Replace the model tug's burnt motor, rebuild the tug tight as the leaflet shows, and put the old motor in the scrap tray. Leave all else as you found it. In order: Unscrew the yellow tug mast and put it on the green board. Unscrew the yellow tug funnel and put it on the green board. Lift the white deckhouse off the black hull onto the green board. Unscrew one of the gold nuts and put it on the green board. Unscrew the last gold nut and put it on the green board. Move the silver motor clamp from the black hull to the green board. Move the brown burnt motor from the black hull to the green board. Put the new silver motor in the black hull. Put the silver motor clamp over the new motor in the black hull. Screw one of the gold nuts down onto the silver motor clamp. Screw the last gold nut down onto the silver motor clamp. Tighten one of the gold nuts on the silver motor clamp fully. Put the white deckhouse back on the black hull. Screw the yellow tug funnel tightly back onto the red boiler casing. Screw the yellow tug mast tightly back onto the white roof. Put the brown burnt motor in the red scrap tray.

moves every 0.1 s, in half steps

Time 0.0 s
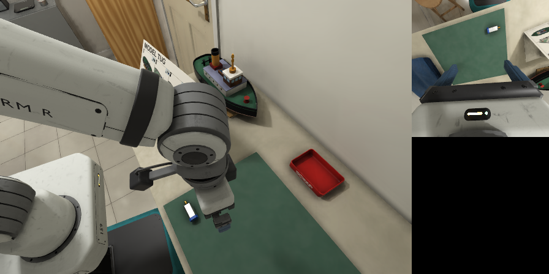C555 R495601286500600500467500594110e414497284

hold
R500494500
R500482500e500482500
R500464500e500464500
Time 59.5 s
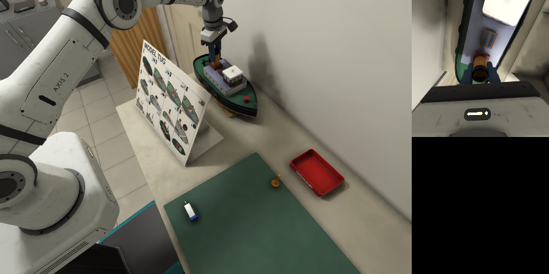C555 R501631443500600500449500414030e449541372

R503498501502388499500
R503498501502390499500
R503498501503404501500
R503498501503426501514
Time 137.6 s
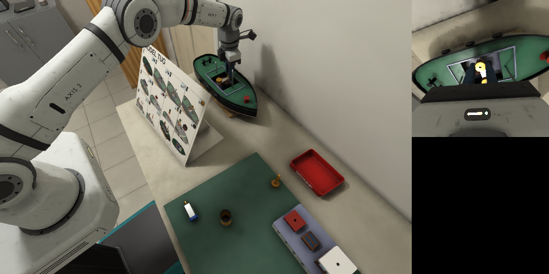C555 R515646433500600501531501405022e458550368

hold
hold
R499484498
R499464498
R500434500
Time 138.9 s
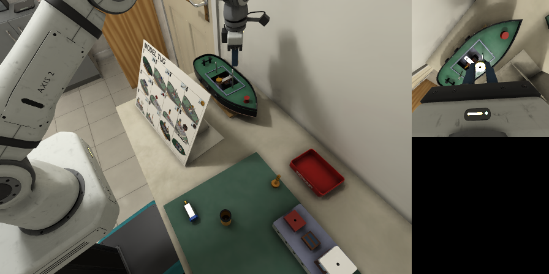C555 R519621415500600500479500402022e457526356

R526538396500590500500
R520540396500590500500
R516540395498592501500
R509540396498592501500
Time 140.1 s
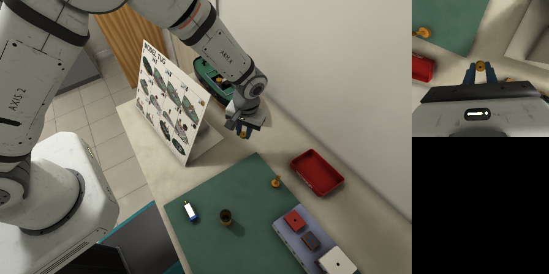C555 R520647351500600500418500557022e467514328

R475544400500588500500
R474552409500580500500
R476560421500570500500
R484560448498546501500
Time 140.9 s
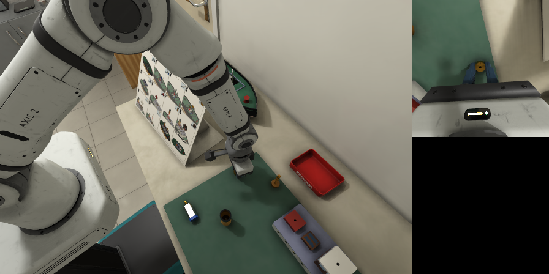C555 R513666329500600500472500596022e476522319

hold
hold
R500500500
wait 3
R500500500500500500518
hold
hold
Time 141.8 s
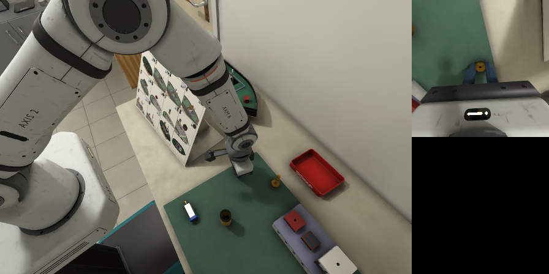C555 R513666329500600500472500596022e476522319

hold
hold
hold
hold
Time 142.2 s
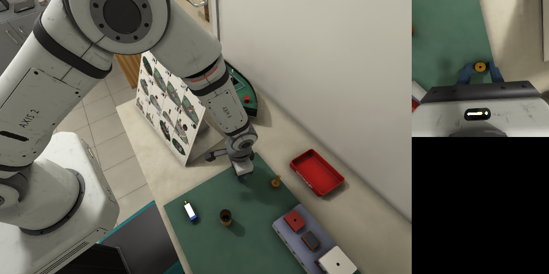C555 R513666329500600500472500596040e476522319

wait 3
R500486500
R500470500
R500440500
R499414498
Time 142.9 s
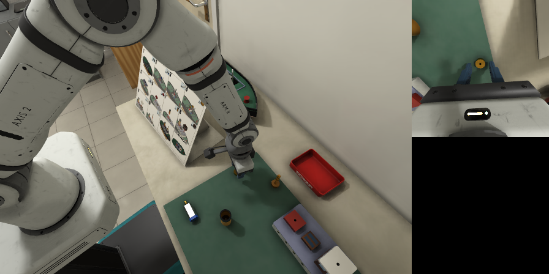C555 R513660329500600500472500596040e473518318

R500394500
R500390504500502500500
R502394523500514500500
R506406545500526500500
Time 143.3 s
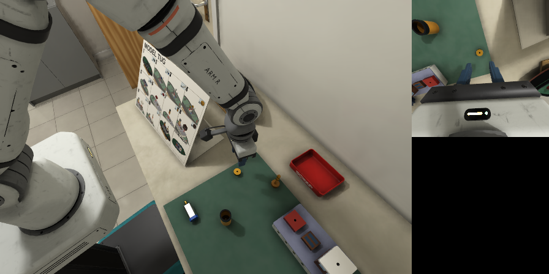C555 R514641329500600500473500596040e461503315

R513428574501542502500
R519450594501552502500
R519470606501560502500
R519482611500562500500
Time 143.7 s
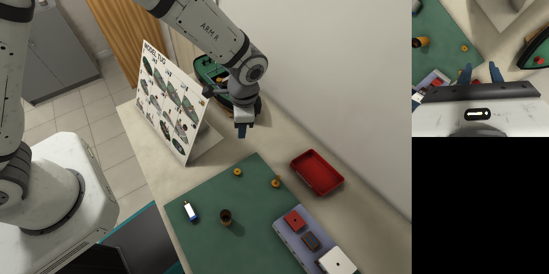C555 R517626348500600500510500599040e457501322

R515488612500566500500
R509490614500566500500
R501490613500566500500
R494490614500566500500
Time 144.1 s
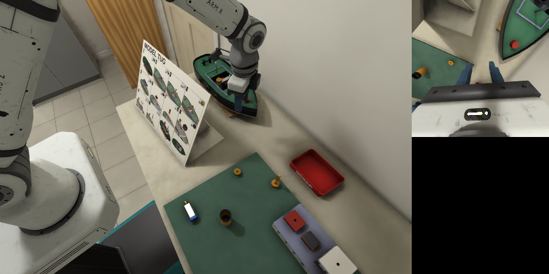C555 R519624371500600499554501584040e457507334

R487490612502568499500
R478490611502568499500
R471488610502566499500
R464490608500566500500
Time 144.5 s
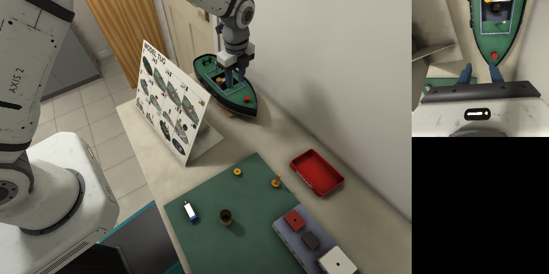C555 R516622395500600500587500550040e455513345

R459494606500566500500
R456500603500564500500
R456514598502560499500
R461532588502556499500
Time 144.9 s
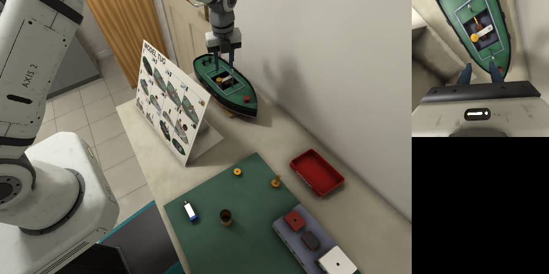C555 R507622416500600500600500507040e451519356

R471558565502542499500
R483572541500526500500
R494564517
R500546504
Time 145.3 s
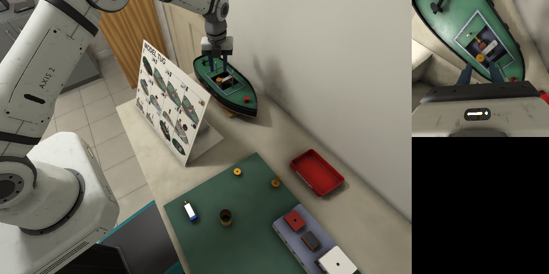C555 R503635426500600499599500485040e451530364

R500522500502500499500
hold
R499500498
R499500498
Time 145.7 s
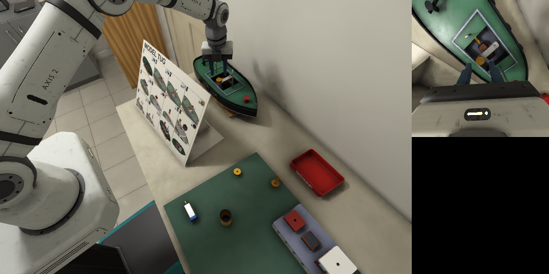C555 R503638426500600500599500485040e452531365

hold
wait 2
R500510500
R500522500
R500532500
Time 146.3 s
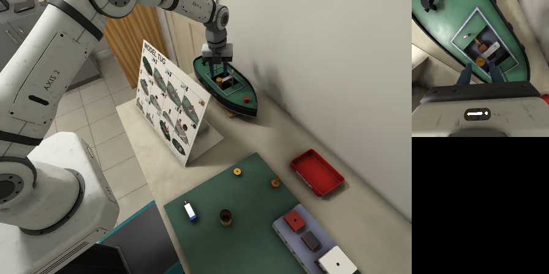C555 R503641426500600500599500485040e452532365

R500534500
R500530500
R500522500
R500510500
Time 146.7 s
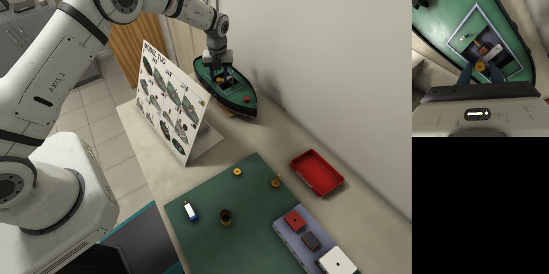C555 R503647426500600500599500485040e453536366

hold
hold
R500498500501500502472
hold
R500500500
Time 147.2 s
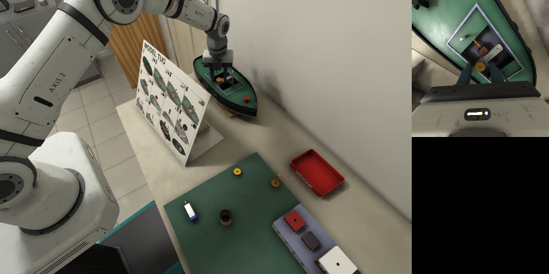C555 R503647426499600500599501485038e453536366

hold
hold
hold
hold
hold
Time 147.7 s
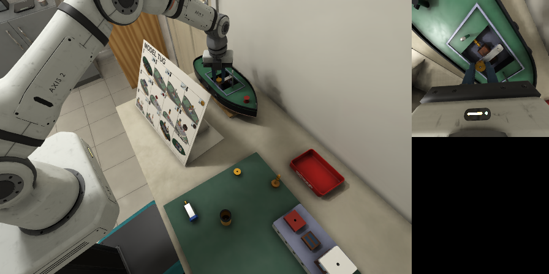C555 R503647426499600500599501485024e453536366

R502500499499474498500
R502500499499446498500
R502500499500416500500
R502500499502400499500
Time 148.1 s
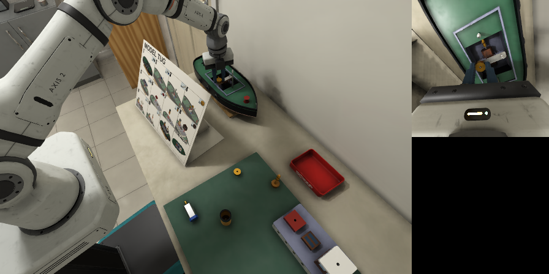C555 R503647426500600500598500518022e453536366

R502500499502390499500
R502500499500386500500
R502500499500386500500
R502500499502388499500
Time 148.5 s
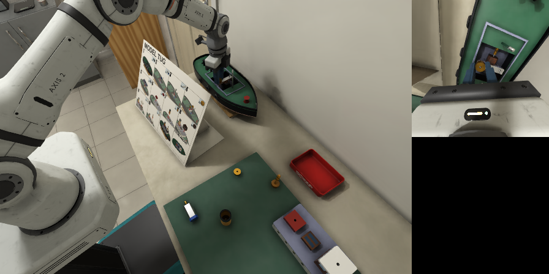C555 R503647426500600500548500587022e453536366

R502500499502388499500
R502500499502388499500
R502500499502388499500
R502500499502388499500
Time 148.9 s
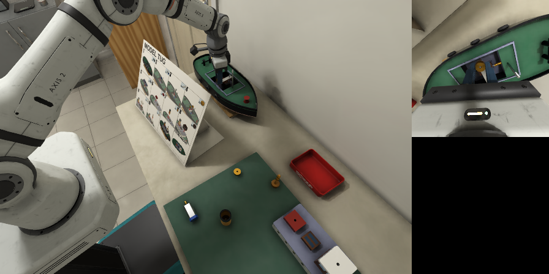C555 R503647426499600500472500596022e453536366

R502500499502388499500
R502500499502388499500
R502500499502390499500
R502500499502390499500
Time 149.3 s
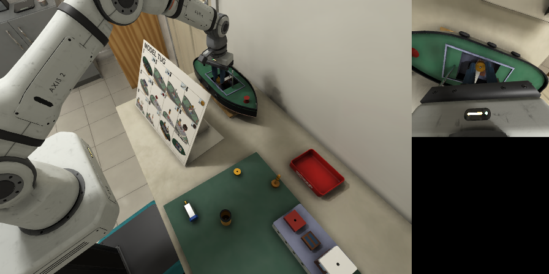C555 R503647426500600500418500557022e453536366

R502500499502388499500
R502500499502388499500
R502500499502388499500
R502500499502388499500
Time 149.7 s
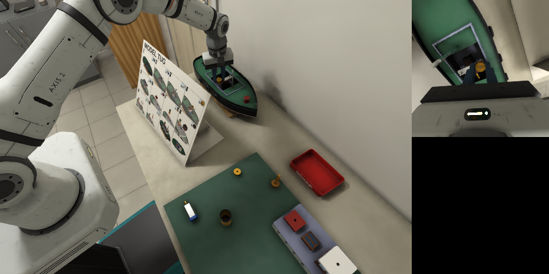C555 R503647426500600500404500472022e453536366

R502500499500388500500
R502500499500388500500
R502500499502388499500
R502500499502388499500
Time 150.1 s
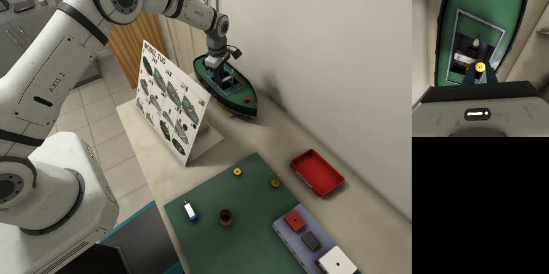C555 R503647426500600500444500417022e453536366

R502500499500388500500
R502500499500392500500
R502500499502406499500
R502500499502426499514
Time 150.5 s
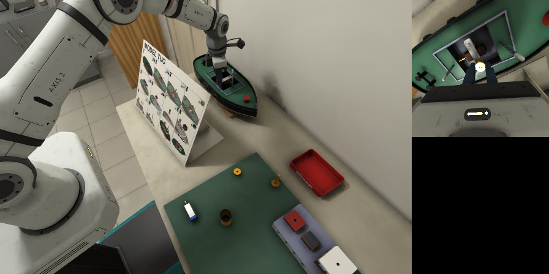C555 R503647426500600500521500402022e453536366

R502500499500458500510
R502500499500484500500
hold
R497498499
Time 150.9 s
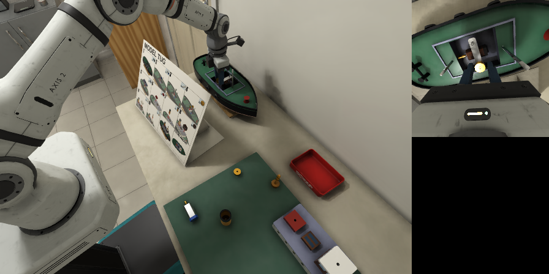C555 R503647426500600500533500406032e453536366

hold
hold
hold
R500500500500526500500
R500500500500554500500
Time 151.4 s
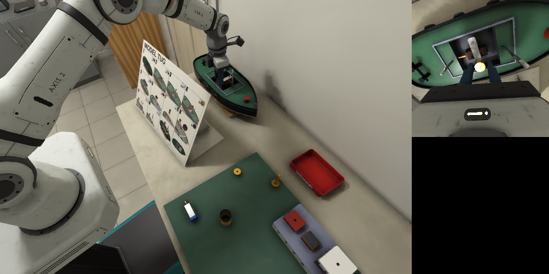C555 R503647426500600500527500404032e453536366

R500500500500582500500
R500500500500600500500
R500500500500608500500
R500498500500610500500
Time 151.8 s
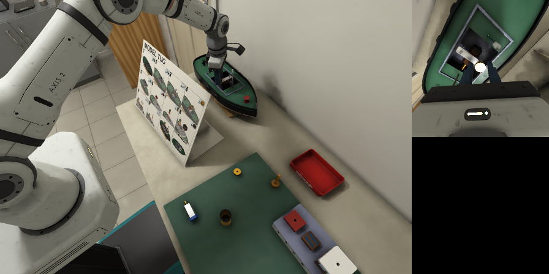C555 R503647426500600500471500404032e453536366

R500498500500610500500
R500498500500610500500
R500500500498610501500
R500500500498610501500
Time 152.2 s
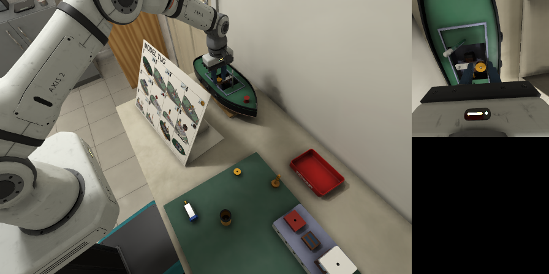C555 R503647426500600500408500461032e453536366

R498500501500612500500
R497500499500612500500
R499498498500610500500
R500500500500610500500
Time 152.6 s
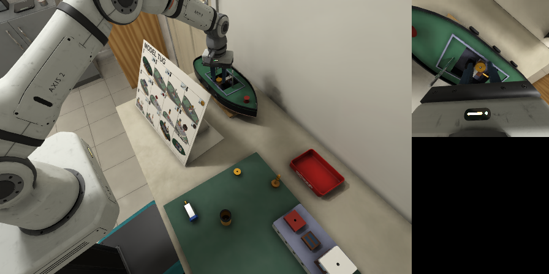C555 R503647426500600500404500529032e453536366

R500500500500610500500
R500500500500610500500
R500498500500610500500
R500498500501610502500
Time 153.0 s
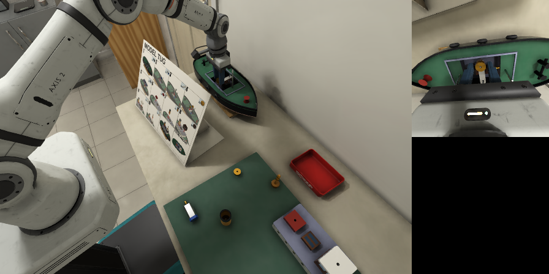C555 R503647426500600500453500588032e453536366

R500500500501610502500
R500500500500610500500
R499500498498610501500
R499498498500612500500
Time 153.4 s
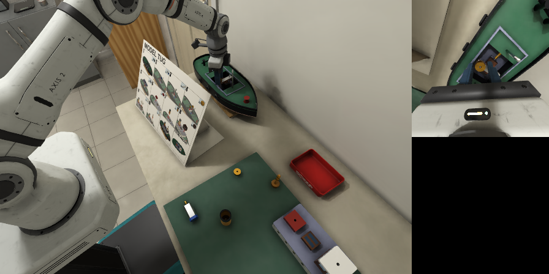C555 R503647426500600500538500592032e453536366

R500500500500612500500
R500500500500610500500
R500500500498610501500
R500498500500608500500
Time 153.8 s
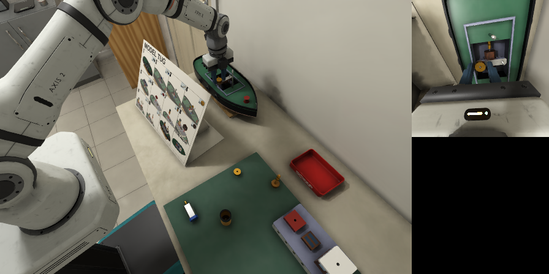C555 R503647426500600500593500538032e453536366

R500498500500592500500
R500500500500572500500
R500500500500542500500
hold
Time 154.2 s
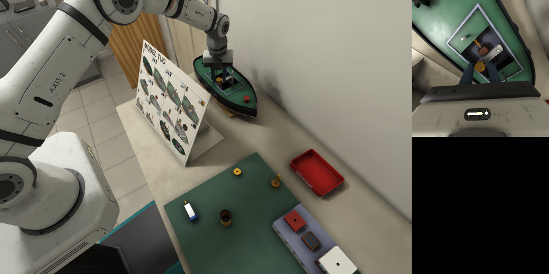C555 R503647426500600500599500488032e453536366

hold
R500498500500500500484
hold
hold
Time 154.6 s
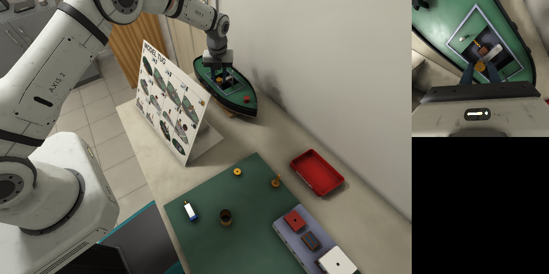C555 R503647426500600501599500485030e453536366

hold
hold
hold
R501500497500494500500
R501500497500474500490
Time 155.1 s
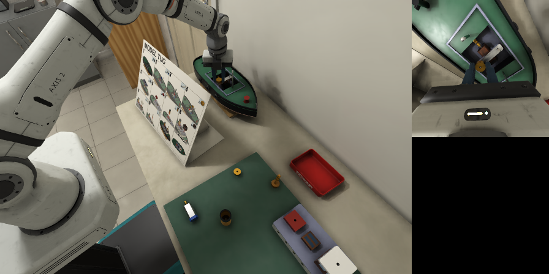C555 R503647426500600501599501486024e453536366

R501500497500446500500
R502500499500418500500
R502500499500400500500
R502500499502390499500
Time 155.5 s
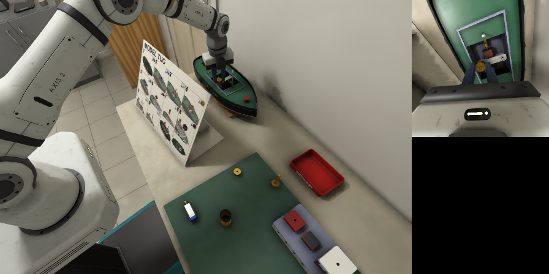C555 R503647426499600500593500537024e453536366

R502500499502388499500
R502500499502388499500
R502500499501388497500
R502500499502388499500
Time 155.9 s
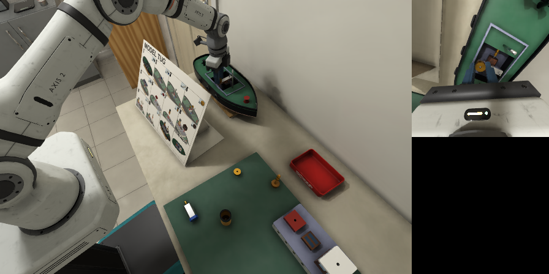C555 R503647426499600500540500592024e453536366

R502500499502388499500
R502500499502388499500
R502500499502388499500
R502500499502388499500
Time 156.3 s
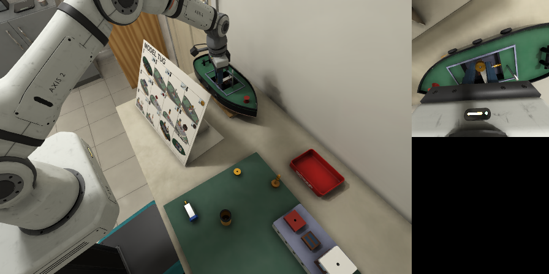C555 R503647426500600500463500593024e453536366

R502500499502388499500
R502500499502388499500
R502500499503388501500
R502500499503388501500
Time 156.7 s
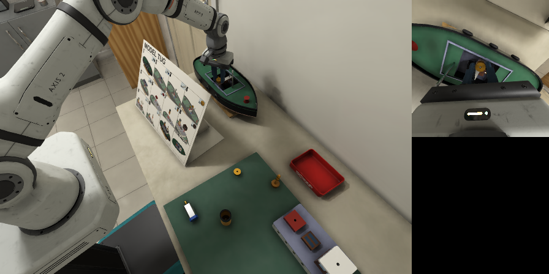C555 R503647426500600500412500548024e453536366

R502500499502390499500
R502500499500390500500
R500500500500388500500
R500500500502388499500
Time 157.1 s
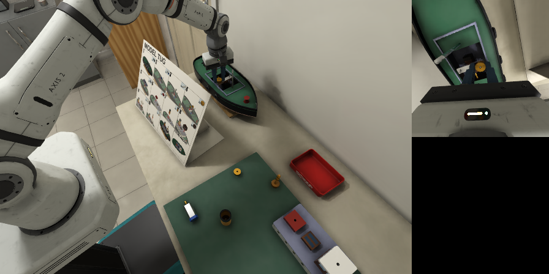C555 R503646426500600500407500462024e453536366

R500500500502388499500
R500500500500390500500
R500500500502390499500
R500500500502390499500
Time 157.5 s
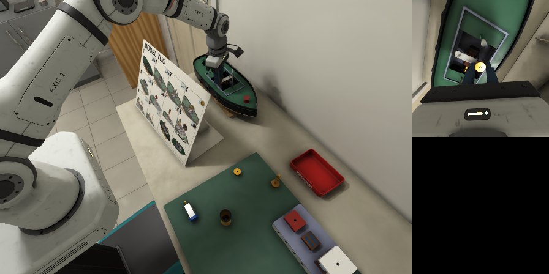C555 R503646426500600500461500408024e453536366

R500500500502392499500
R500500500502406499500
R500500500502426499514
R500500500502458499508
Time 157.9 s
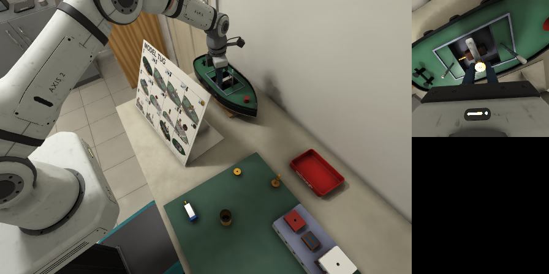C555 R503646426500600500521500402024e453536366

hold
hold
hold
R500498500500500500500
hold
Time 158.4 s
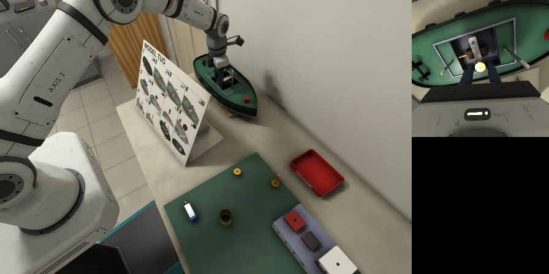C555 R503646426500600500533500406032e453536366

hold
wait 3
R500500500500526500500
R500500500500556500500
R499500498500584500500
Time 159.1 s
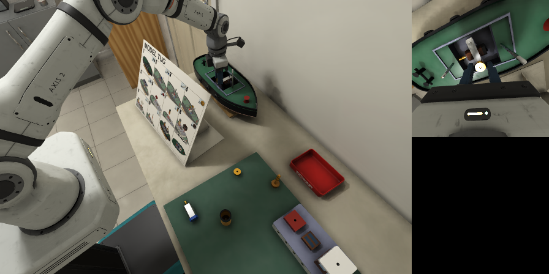C555 R503647426500600500515500401032e453536366

R499500498500600500500
R500498500500608500500
R500498500500610500500
R500500500498610501500
